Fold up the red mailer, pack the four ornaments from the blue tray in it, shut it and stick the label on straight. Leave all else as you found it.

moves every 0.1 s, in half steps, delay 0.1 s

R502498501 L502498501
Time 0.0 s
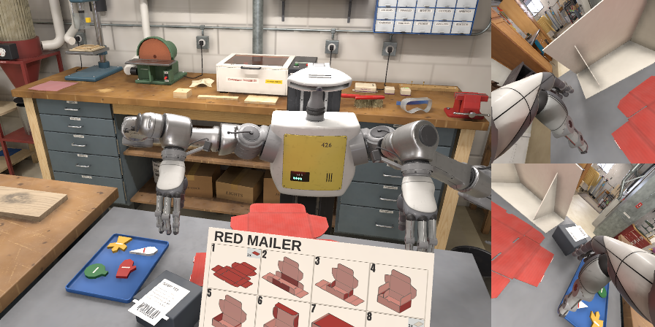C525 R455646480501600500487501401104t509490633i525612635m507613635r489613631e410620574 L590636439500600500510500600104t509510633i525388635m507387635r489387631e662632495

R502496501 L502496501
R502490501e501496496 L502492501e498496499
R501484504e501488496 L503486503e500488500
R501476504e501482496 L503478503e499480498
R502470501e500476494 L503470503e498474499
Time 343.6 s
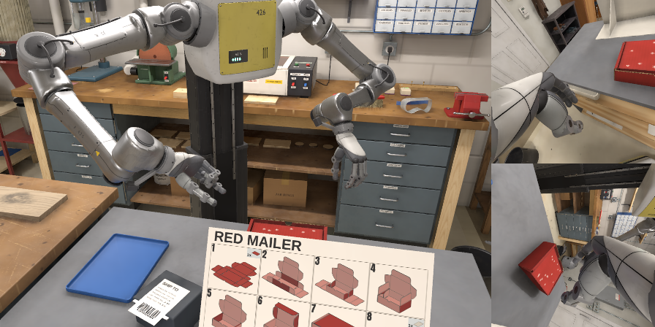C525 R480624471575560473524513596043t512510634i516591636m507547580r489543571e377544501 L576648534481598497439490579039t514477634i524422636m506422635r489421632e623592628

R416488488469480494500i500499500m500500501
R419488485469480494500t500508500i500489500m500500499r500500499
R428492479469480494500t500499500i500500499m500499500r500500499
R440496471469480494500t500501500i500501500r500499500
R451498460469482492500t500502500i500499500m500500501r500500501e497496503
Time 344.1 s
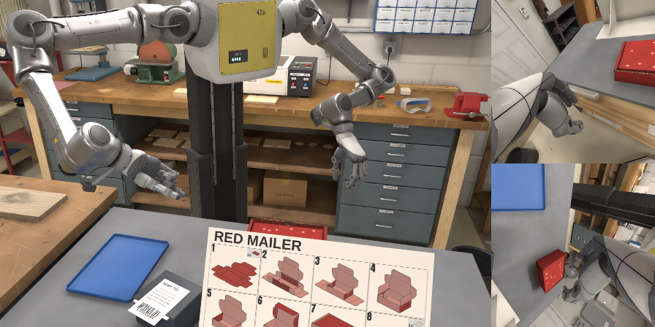C525 R457621466584547474506539592037t513514634i516586635m507547580r489543571e369533509 L576648534481598497439490579039t514477634i524422636m506422635r489421632e623592628

R459496449467482493500t500506500i500490500m500500499r500500499
R462494446467484493500t500499500i500499500m500501500r500501500
R461496449467484493500t500500499i500499500
R461498449466484491500t500501500i500499500r500500501
R460498447467486493500i500496500
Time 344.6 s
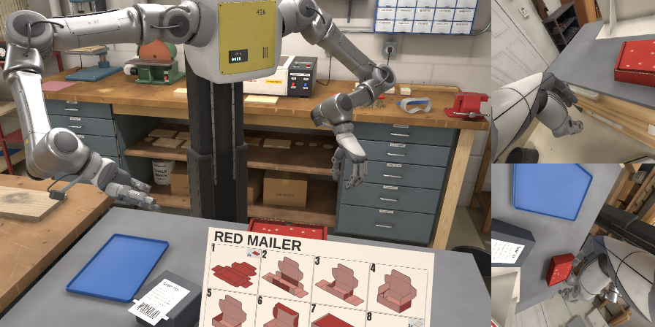C525 R445620453592533477495565576035t513515634i516585636m507547580r489544571e369535509 L576648534481598497439490579039t514477634i524422636m506422635r489421632e623592628

R461498449467486493500t501504501
R463496450465486493500t501504500i500496500
R469498448465486493500
R474500445467488493500t501504500i500497500
R482502445466490491500t501504500
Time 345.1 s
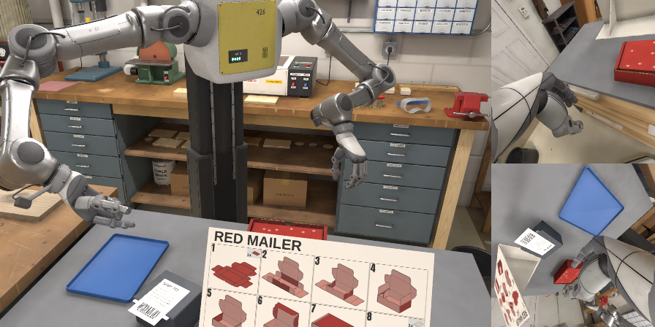C525 R436619439596520482492585553028t513520634i516580636m507547580r489543572e370543509 L576648534481598497439490579039t514477634i524422636m506422635r489421632e623592629

R489504445466490489500t500506499i500493499m500500499r500500499
R493504444464492489500t500501500i500498500m500499500
R494504441464492491500t500502500i499498500
R493504444464494491500t500503500i500496500
R494504450467496493500t501512498i501488497m500500497r500500498
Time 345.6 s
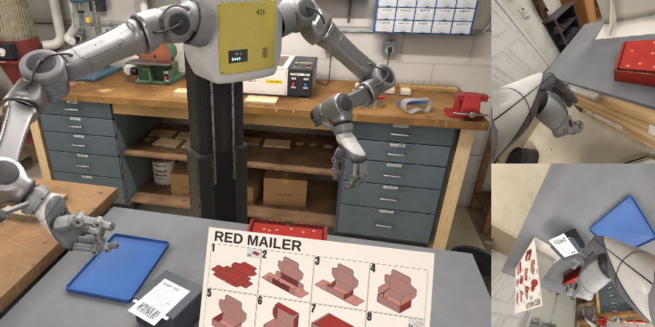C525 R431620421599505490497598519021t514525634i516576635m507547580r489543571e377558504 L576648534481598497439491579039t514477634i524422636m506422635r489421632e623592629

R496500472480500495500t500501500i500501500m500501500r500500501
R502498491493502498500i499505501r500500501
hold
hold
R501496504
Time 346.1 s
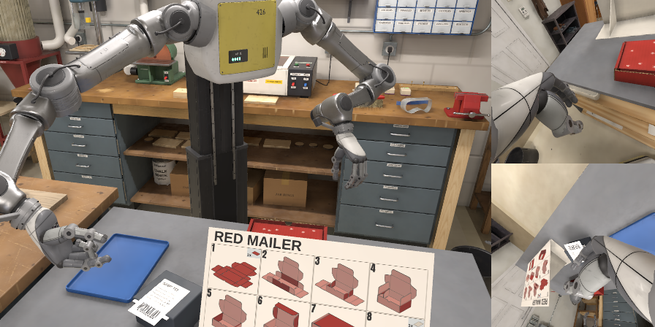C525 R430621414600500492501600503017t515527634i516575636m507547580r489543571e382564501 L576648534481598497439490579039t514477634i524422636m506422635r489421632e623592629

hold
R503496503
hold
hold
R502496506
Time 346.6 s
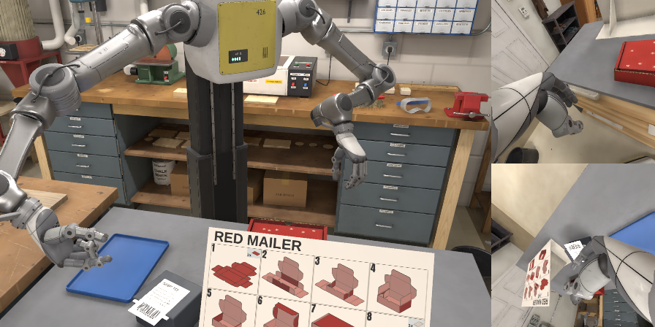C525 R430621414600500491501600503018t515527634i516575636m507547580r489543571e382564501 L576648534481598497439490579039t514477634i524422636m506422635r489421632e623592629

hold
hold
R501500502 L501502502
R501508502e503510495 L501510502e501514498
R501520504e501522498 L501522504e501526498
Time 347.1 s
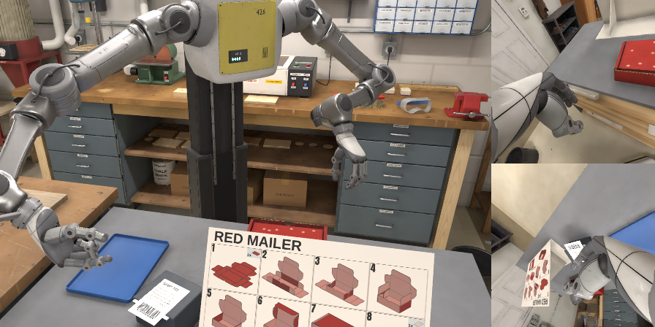C525 R430621414600500491501600503018t515527634i516575636m507547580r489543571e382564502 L576648534481598497439490579039t514477634i524422636m506422635r489421632e623592629

R501532504e501538498 L501534504e501536498
R501542504e505546496 L501544502e498544499
R501550504e509552495 L501552502e496548499
R501546502e509550495 L501548502e498544499
R501540504e505546496 L501542504e499542498
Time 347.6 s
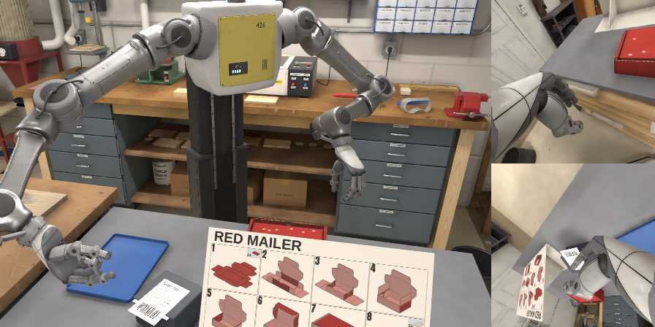C525 R430633414600500491501600504018t515527634i516575636m507547580r489543571e382574501 L576660534481598497439490579039t514477634i524422636m506422635r489421632e622602629

R501536504e503544497 L501540504e499542498
R501536504e503544497 L501540504e499542498
R501538504e503544497 L501540502e499540496
R501538504e503544497 L501540502e499540496
R501536504e503542497 L501538502e501540498
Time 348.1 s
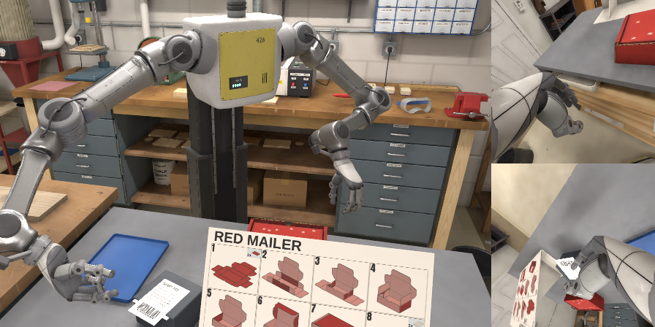C525 R430643414600500491501600503018t515527634i516575636m507547580r489543571e382586501 L576671534481598497439490579039t514477634i524422636m506422635r489421632e622613629

R501538504e503542497 L499538502e499542498
R501536504e503542497 L499536504e501540498
R501536502e505544496 L501538504e501540498
R501536502e503542497 L501540502e501540498
R501534504e501540498 L501536502e501540496
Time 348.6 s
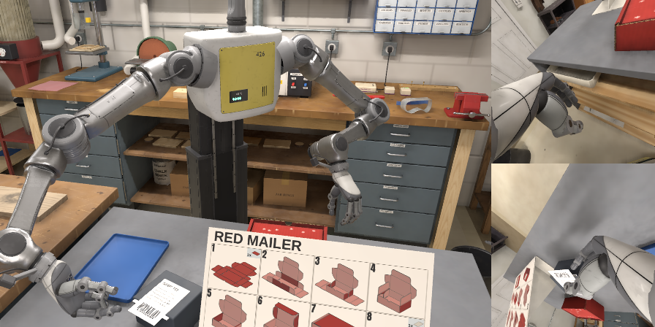C525 R430656414600500491501600504018t515527634i516575636m507547580r489543571e382597501 L576683534481598497439491579039t514477634i524422636m506422635r489421632e622625629

R501524504e498532499 L501524502e503534495
Re499518498 L501512502e503518495
R499500502 L501502502
hold
hold
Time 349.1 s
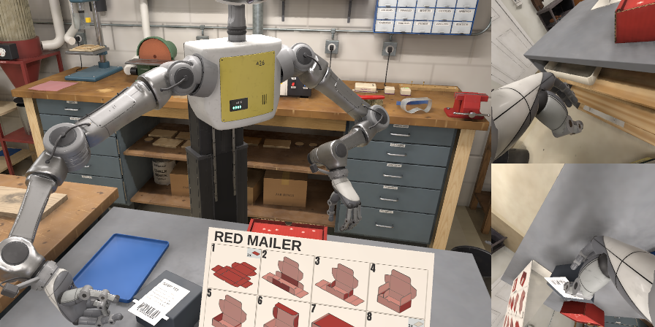C525 R430660414600500491501600503018t515527634i516575636m507547580r489543571e382603501 L576687534481598497439491579039t514477634i524422636m506422635r489421632e623631628

hold
R516498500i500499500
R532500497t500501500
R538500496498500501500
R537500498
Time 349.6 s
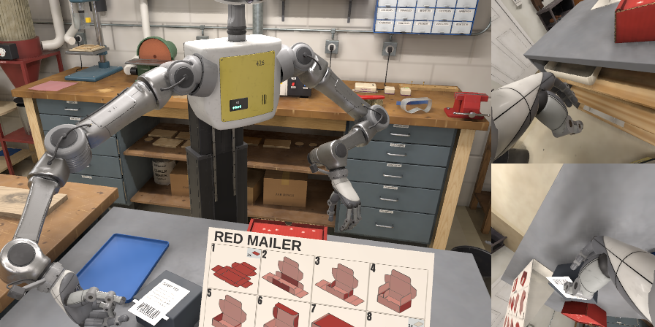C525 R435660413600500491501600503017t515527634i516574636m507547580r489543571e383603501 L576687534481598497439490579039t514477634i524422636m506422635r489421632e623631628

R531500500
R528498503
R527498501
R525498501
R518498503
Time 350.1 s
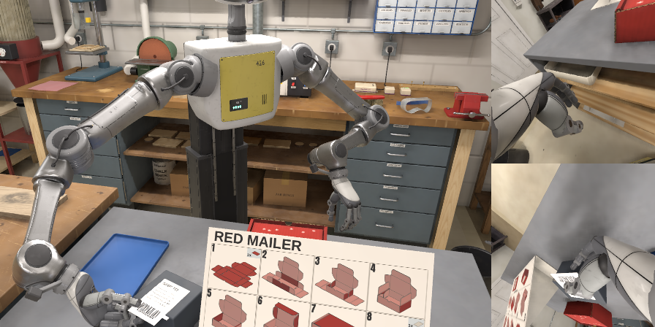C525 R443661412600500491501600503017t515528634i516574636m507547580r489543571e384604500 L576687534481598497439491579039t514477634i524422636m506422635r489421632e623631628

hold
hold
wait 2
Rt500502500i500496500
Rt501504500i500494500
Ri500494500
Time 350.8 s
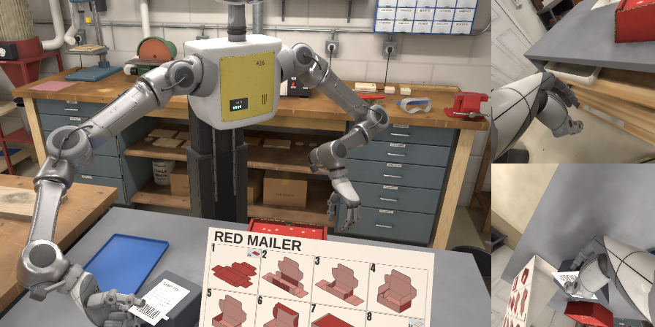C525 R444661412600500491501600503016t515528634i516573636m507547580r489543571e384604500 L576687534481598497439490579039t514477634i524422636m506422635r489421632e623631628

Rt500503501i500494500
Rt500503501i500494500
Rt501504500i501494500
Rt501506500i501494500
Rt501506500i501494500
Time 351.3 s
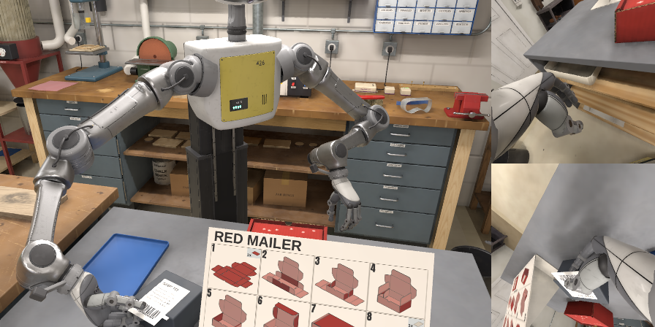C525 R444661412600500491501600503004t516535635i517563636m507547580r489543571e384604500 L576687534481598497439490579039t514477634i524422636m506422635r489421632e623631628

Rt501505500i501494500
Rt501506500i501495500
Rt501505500i500497499
Rt501505500
Rt501507498i501493498
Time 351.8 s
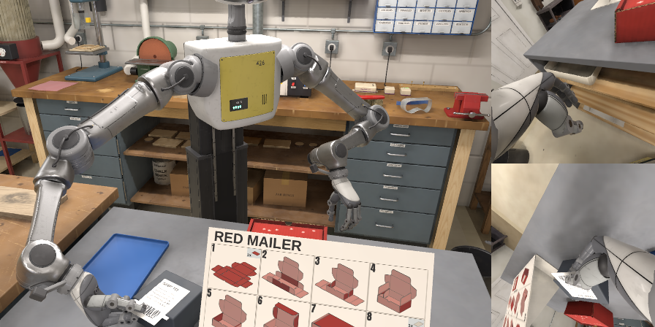C525 R444661412600500491501600503000t517541635i518555636m507547580r489543571e384604500 L576687534481598497439490579039t514477634i524422636m506422635r489421632e623631628

Rt501514494i502487495m500500497r500500497
Rt502520491i503481492
Rt502519492m500500497r500500497
Rt502519493m500500497r500500497
R499492502495500504500t502521492i502479491m500500497r500500497
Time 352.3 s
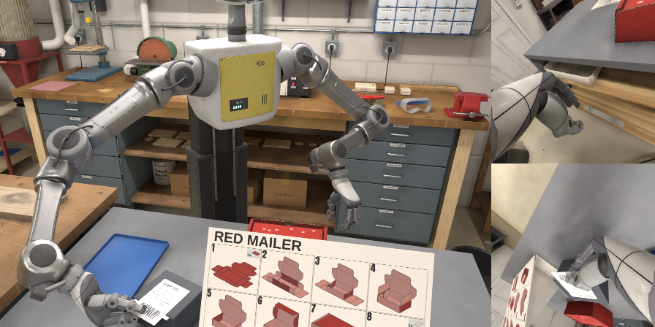C525 R444661412600500492501600503000t517543634i520554635m507547577r489544568e384604500 L576687534481598497439490579039t514477634i524422636m506422635r489421632e623631628

R499482502486500510500t502521491i502479490m500500497r500500497
R498474507479500514500t502522491m500500497r500501497
R498468509477502515500t503522491i503481491m500500497r500501497
R500470508477500515500t503522491m500500497r500501497
R500470508477500513500t503522491m500500497
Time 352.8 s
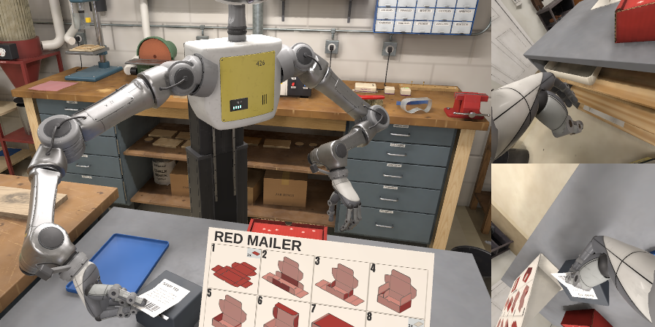C525 R445656413599509490490599487000t517542634i519553635m507548571r489545563e378598503 L576687534481598497439490579039t514477634i524422636m506422635r489421632e623631628

R503470510477500513500t503522491m500501497r500501498
R505472509477500515500t503522491
R505472509481500514500t503522491r500501499
R502472508486500508500t503522491
R502470506491500505500t502519493i503484493
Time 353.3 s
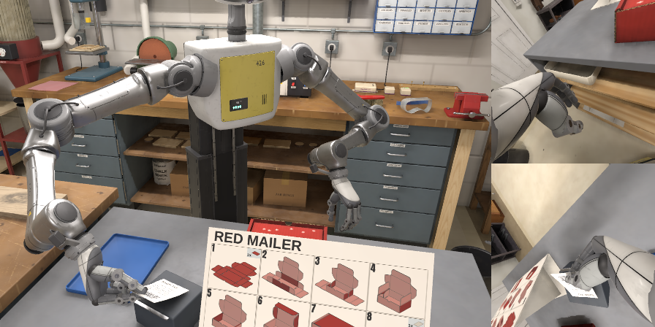C525 R445650414597519488478592468000t517542634i519553635m507549568r489546560e372588507 L576687534481598497439490579039t514477634i524422636m506422635r489421632e623631628

R501470502t501512496i501490496m500500499r500501500
R501468502t501510497i501492497
R499464504t501510497
R496458507t501511497
R494452510t501511497
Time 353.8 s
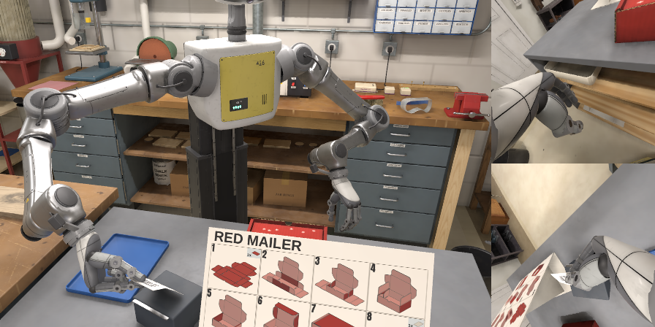C525 R445641414597520487477591466000t517542635i518554635m507549567r489547560e370581508 L576687534481598497439490579039t514477634i524422636m506422635r489421632e623631628

R496462509
R500480506
hold
hold
hold
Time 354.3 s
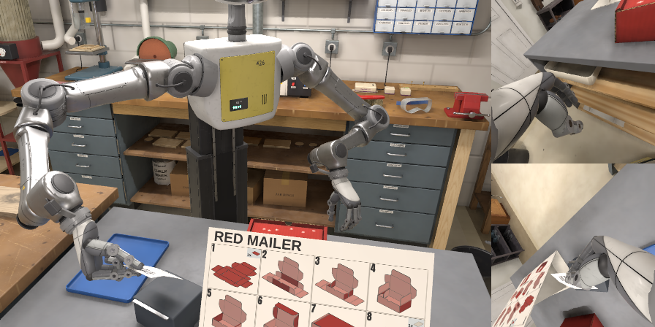C525 R444636415597520487477591466000t517542635i518554635m507549567r489547560e369575509 L576687534481598497439490579039t514477634i524422636m506422635r489421632e623631628

hold
R499496504
R499496504
R499496504
hold
hold
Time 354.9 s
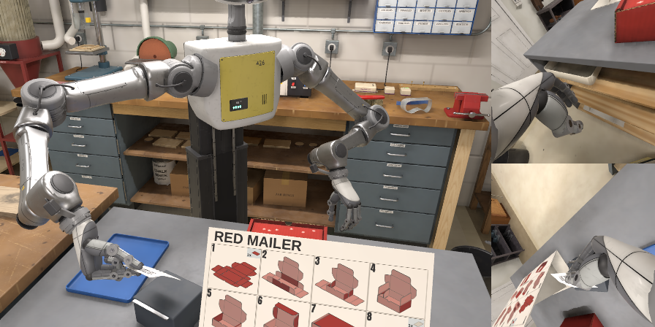C525 R444635415597520487477591466000t517542635i518554635m507549567r489547560e368575510 L576687534481598497439490579039t514477634i524422636m506422635r489421632e623631628

hold
R501490504e502490493 L501492502
R501480504t501510496e503480495 L501480502e499484498
R499466504e501472498 L501468504e499470498
R499456504e501464498 L501458504e499460498
R501448504e501456498 L501448502e501454496
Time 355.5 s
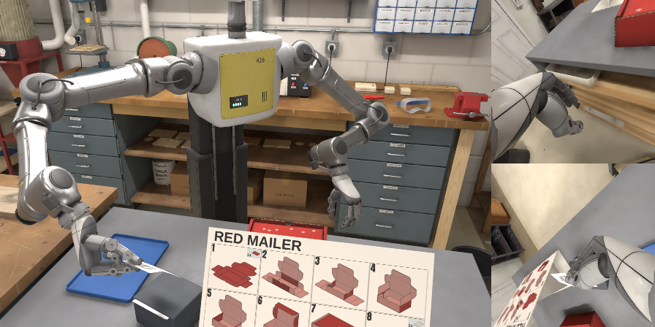C525 R444631415597520487477591466000t517542634i518554635m507549567r489547560e369570510 L576683534481598497439490579039t514477634i524422636m506422635r489421632e623628628

R501446504e501454498 L501446502e501454496
R501448504t501510497e501456498 L501450502e501456496
R501454504e501460498 L501456502e501458498
R501456502t501510497e503462497 L501458502e501458498
R499456502t501510497e501462498 L501458502e499460498
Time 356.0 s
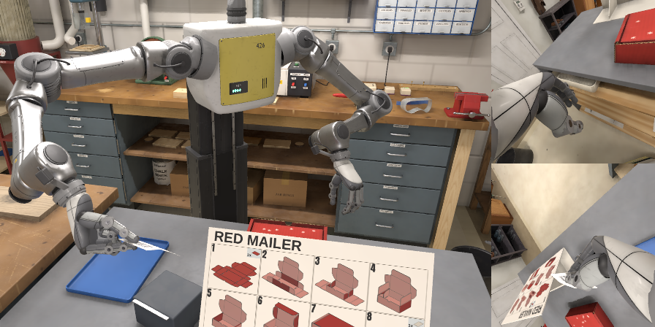C525 R444618415597520487477591466000t517542634i518554635m507549567r489547560e368557510 L576670534481598497439490579039t514477634i524422636m506422635r489421632e623615628

R499458504t501510497e501464498 L501462502e499460498
R501456504t501510497e501462498 L501460504e499460498
R501456504t501510497e501464498 L501458504e499460498
R501456504t501510497e501462498 L501456502e499458498
R499456504t501510497e501462498 L501456502e499458496
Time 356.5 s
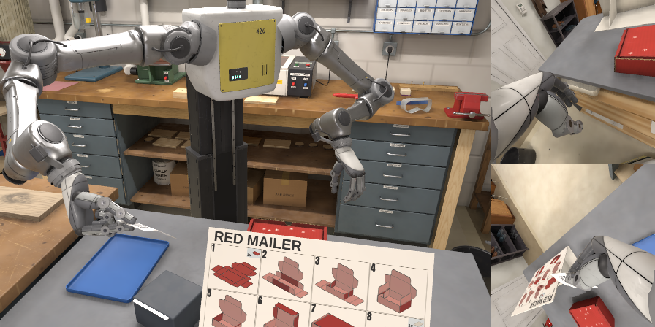C525 R444607415597520487477591466000t517542634i518554635m507549567r489547560e368546510 L576659534481598497439490579039t514477634i524422636m506422635r489421632e623604628

R499458504t501510497e501464498 L499460502e499460498
R501460504t501510497e503466497 L499462504e499460498
R501466504t501510497e503470495 L501468504e498462499
R501476504t501510497e503480497 L501478502e498472499
Rt501510497e503492495 L501490502
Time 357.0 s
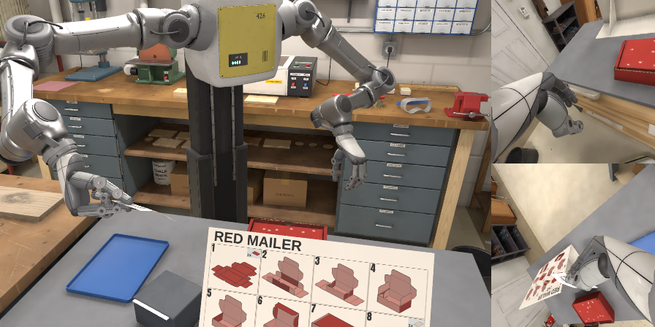C525 R444596415597520487477591466000t517542635i518554635m507549567r489547560e369535510 L576648534481598497439491579039t514477634i524422636m506422635r489421632e623593628

Rt501510497e501502498 Le499498498
Rt501510497
Rt501510496i502490496
Rt500510496
R501498510t500510497
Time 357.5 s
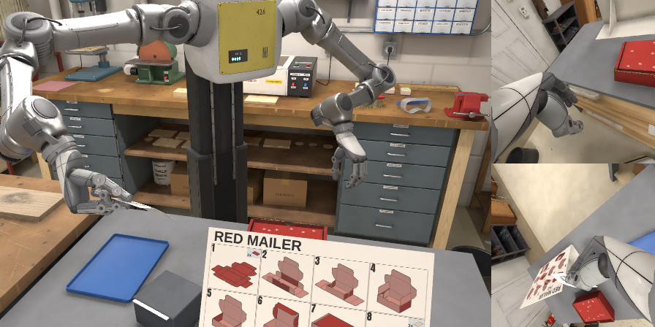C525 R444596415597520487477591466000t517542635i518554635m507549567r489547560e369534509 L576647534481598497439490579039t514477634i524422636m506422635r489421632e623591629

R504506528500504500500t500510497
R507514548501510498500t500510497i501491497
R510518559501512498500t500510497
R512518565499512498500t501512496i502488496
R517522570501516498500t501515495i503486495
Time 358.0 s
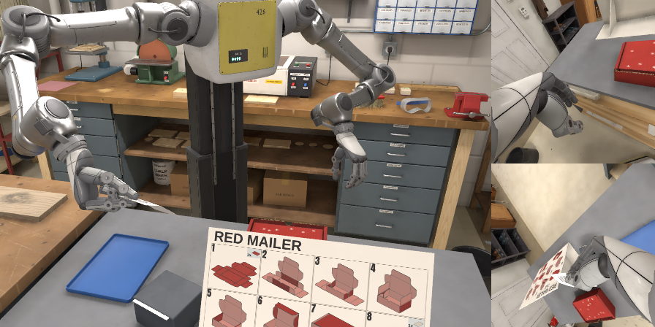C525 R445599423596519482475591468000t517542635i518554635m507549567r489547560e365531514 L576647534481598497439490579039t514477634i524422636m506422635r489421632e623591629

R522526573503522495500t501517494i502485494
R526522572501524496500t501519493i501483493
R528520569501526496500t502522491i499483491 L500498500500504500500t500499500r500501500
R528522569503526495500t503523491i500482491 L499496490500518500500
R526524572503524495500t502522491 L499496482499530498500i500501500
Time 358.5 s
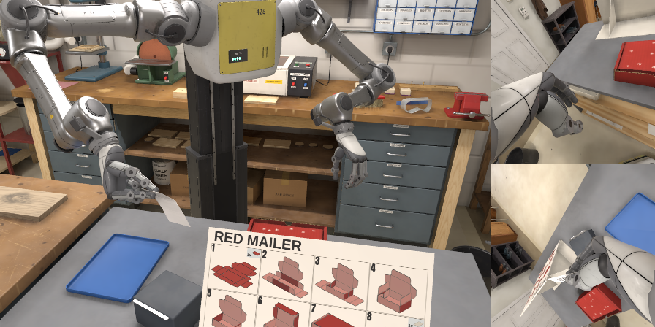C525 R451605440591517462472593474000t517542635i520552635m507549567r489547560e362526520 L576647534481598498440490580039t514477634i524422636m506422635r489421632e623591628

R527522574501524498500t503522491e503508495 L498494478499536498500
R531522572501524498500t503522491e504528493 L498494480500536500500
R541524563503526495500t503522491e504562491 L497494480498536501500
R552528552503526495500t503522491i504481491 L497494480498538499500
R562532545501524498500t503522491 L498494480499538498500
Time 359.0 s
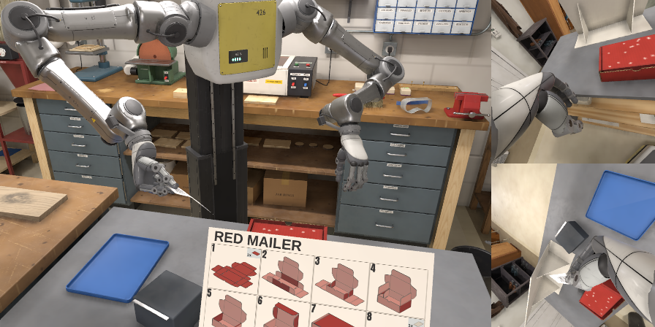C525 R458612456581514444471594482000t517542634i518552635m507549567r489547560e362532519 L575647528482598503465491593038t514476634i524423636m506422635r489422632e628584623

R567534539501524498500t503522491 L500494477500536500500r500501500e519456465
R569534539503526497500t503522491 L499494475500536500500t500496500i500503500m500501500e518454462
R567532539503526495500t503522491 L497492476498536501500t500499500i501500500e516458460
R565532540503526495500t503522491 L498492478498536501500t500497500i500502500
R561532541501526498500t503522491 L497492480500538500500t500501500i500499500
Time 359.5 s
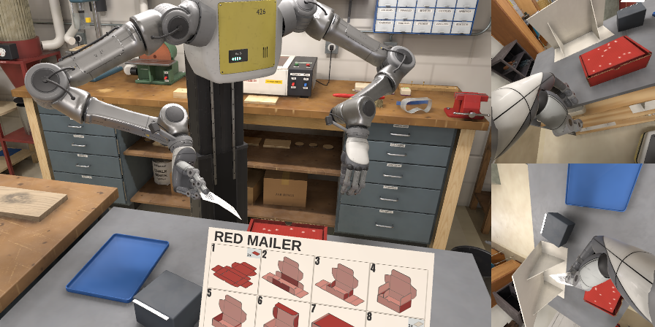C525 R476622468565513425471595492000t517542634i518553635m507549567r489547560e371570518 L574645521486599509503492600035t514474634i525425636m506423635r489423632e633573613

R561530539501526498500t503522491 L497492480499538498500
R562530535501526496500t503522491 L494492479499536498500t500501500m500501500
R562526530501522496500t503522491 L497492480500536500500
R563524526503520497500t503522491 L498490480500536500500r500501500
R565520523503520497500t503522491 L496490478500536500500i500501500
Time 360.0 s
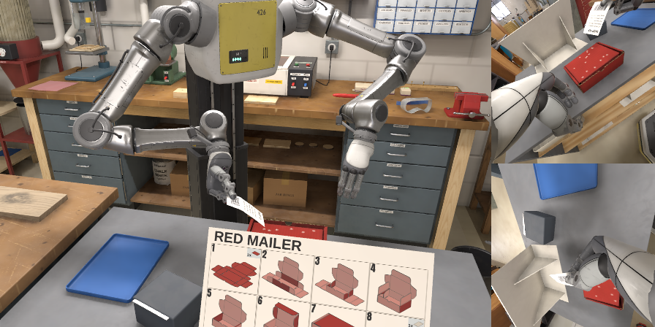C525 R492630476546512412474596500000t517542634i518553635m507549567r489547560e395602523 L573644515491599512538492592035t514475634i525424636m506424635r489423631e635560601

R567518523501518498500t502519493i503484493 L495492476499536498500
R569520522501516498500t502521492i503482492 L494492477499536498500t500499500
R569520522501516498500t503522491i504481491e598544524 L494490477499536498500t500499500m500499500
R559518519501516498500t502522491i503480491 L494490479499536498500t500496499i500503499m500501500
R548518516501514498500t502522491 L495492481501536498500t500499500i500501500r500501500
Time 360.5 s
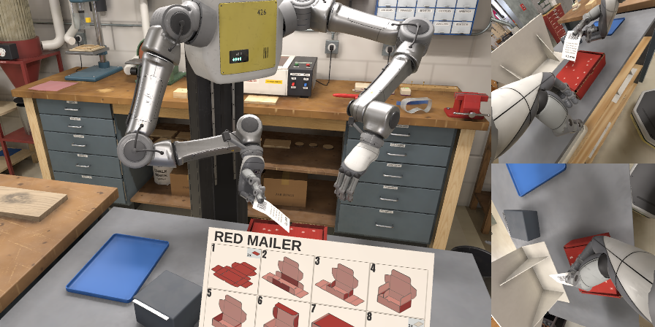C525 R510636482531513406476597505000t517542634i519553635m507549567r489547560e422618528 L572642508497599514567492574034t514474634i525425636m506424635r489424631e632545584

R536520509501508498500t503522491 L495492481501538498500t500497500i500502500m500501500
R524518504501504498500t502522491 L494492477499538498500t500501500i500499500m500501500
R509510502t503522491 L491494474499536498500t500498500i500502500
R501502502500500500500t502516494i502487494 L484496465501532498500t500499500m500501500r500502500
Rt501510497i500492497 L465504443501522496500t500499500i501500500m500499500r500503500
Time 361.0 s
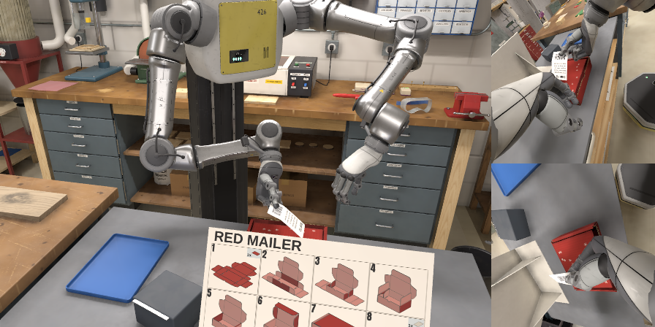C525 R519641484524513404478597508000t517542634i519553635m507549567r489547560e433621531 L571641503503599513586491550031t515472634i525426635m506425635r489424631e626544573

Ri500492497 L447514423500514494500t500493499i500503499m500502500r500505500e424530420
L442520412498512494500t500500501i500501500m500501500r500502500e411532419
Rt502511496 L450516418498510494500t500499500i500503500m500504500r500502500e410534430
L472508452t500499500i500501500m500501500e444522462
Lt501486496i499507498m500504499e480508487
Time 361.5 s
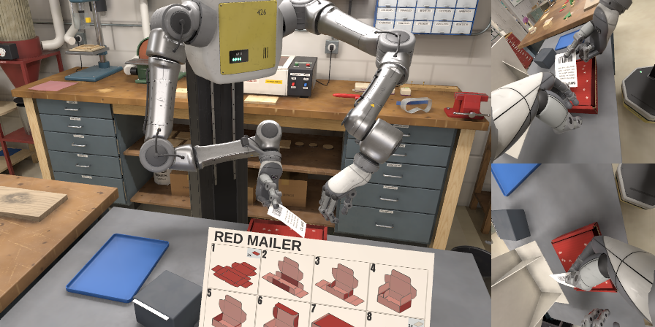C525 R519642483524513404478597508000t517542635i519553635m507549567r489547560e433621531 L559645482509599513594487532025t515469634i525429635m506427635r489429631e606552554

L501498504t500500501i500500501m500501500
L502498506t499500500i500499500
Lt500494498i500504499m500503499
Lt499503500i500499500m500501500
R498500499 Lm500500501
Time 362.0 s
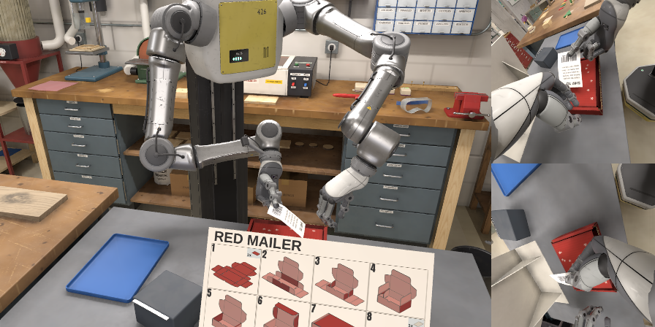C525 R519641484524513404478597508000t517541634i519553635m507549567r489547560e433621531 L558645480510599513594487532015t516463633i525433634m506430635r489430631e604552553

R498500499
hold
hold
R501500502 L499498502
R503510497504500499500 L485504500
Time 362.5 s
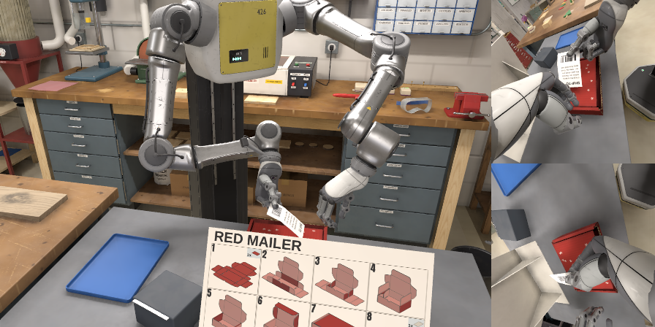C525 R519642483524513404478597508000t517541634i519553635m507549567r489547560e433621531 L558645480510599513594487532022t516468634i525431635m506430635r489430631e604552553

R507518494508498498500 L472508495
R507520494510498497500 L465510493
R505520496508498498500 L462508492
R504518501 L465508495
R501514504 L466508499
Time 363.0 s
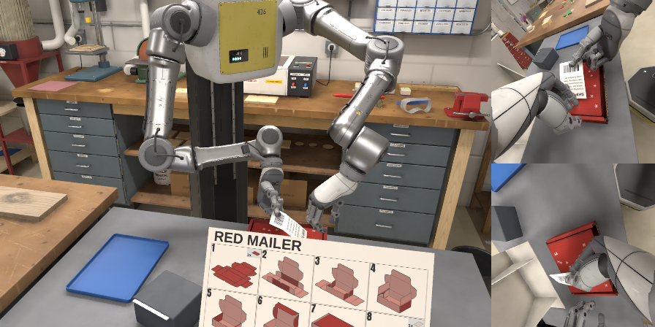C525 R520647481525519405480597514000t517541634i519553635m507549567r489547560e433621530 L550648477510599513594486532022t516468634i525431635m506430635r489430631e599555550

R497512505 L468512505e478506488
R492510502 L471512508
R490510503 L471510508
R493510504 L474512505
R497506503 L483518505
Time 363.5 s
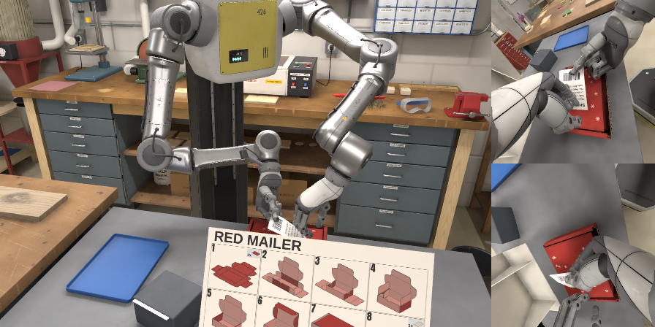C525 R519651482526519405480597514000t517541634i519553635m507549567r489547560e432621531 L542652478510599513594486532022t516468634i525431635m506430635r489430631e594556548

L491520505
R502498501 L497520505
R505498503 L499518504
L499514502
L500510500
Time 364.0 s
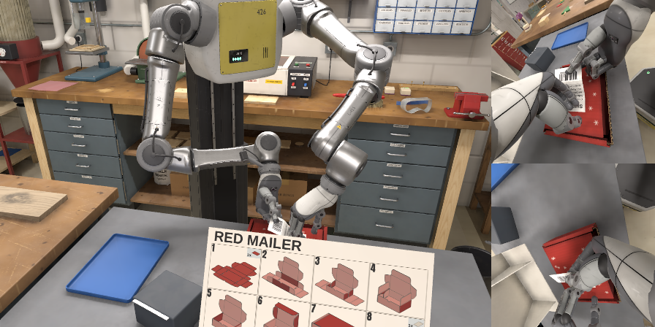C525 R519652482526519405480597514000t517541634i519553635m507549567r489547560e432621531 L540657478510599513594487532021t516468634i525431635m506430635r489430631e591561547

L501506502
Rt503512496i501491496 L501506504i500498501
Rt503514495i501489495m500500501
Rt503516494i502486494
Rt503518493i503483493 Li501496501m501497501
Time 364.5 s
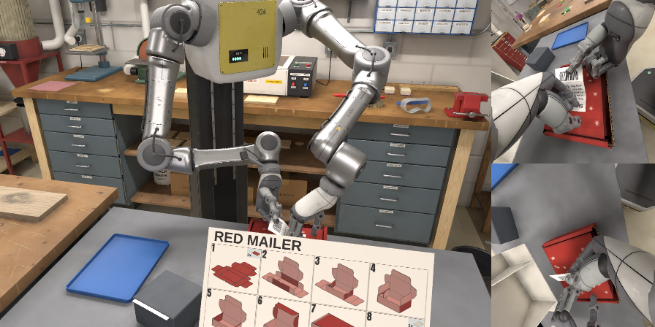C525 R519652482526519405480597514000t517542634i518554635m507549568r489547560e432621531 L540658478509599512594487532020t516468634i525433635m506432635r489430631e590562547

Rt504519493i504481492 Li501496502
Rt503516495i503485494
Rt501505498i501495498 Li500495502m500497502
Rt500499500i499500500 L502508506m500497502
Ri498501500 L501510504i500495501
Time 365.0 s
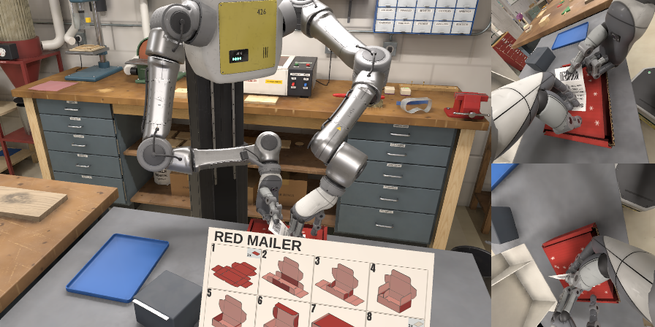C525 R519652482526519405480597514000t517543634i521554636m507549568r489547560e432621531 L540658478509599512594487532020t516468634i525432636m507431635r489430631e590562547

Rt500499500i499501500 Li500494501m500496502
R493500504t500499500i499501500
R486498508t500497499i499503499
R479498512t499493500i498511499m500499503r500498503 L504508505i501493501
R477498513t499493500i498515498m500499506r500497507 Lm499495503
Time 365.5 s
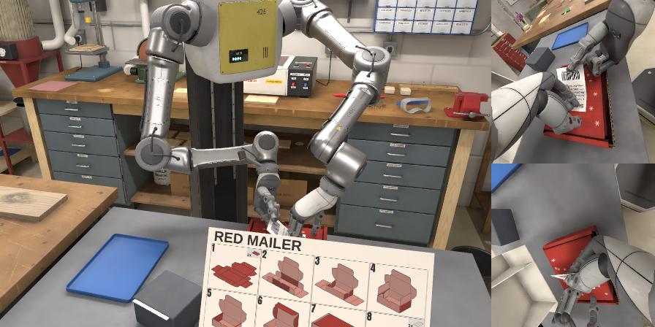C525 R517652483526519405480597514000t517539634i517561637m507549568r489547560e430621532 L540658478509599512594487532020t516468634i525432635m507432635r489430631e590562547

R473498514t500496500i499509496m500500505r500497507
R471496516i499504497m500500505r500499506
R469492517m500501504r500500504
R469492517i500496500m500500502r500500503 Li500499501m500495502
R482496509i500496501m500500502
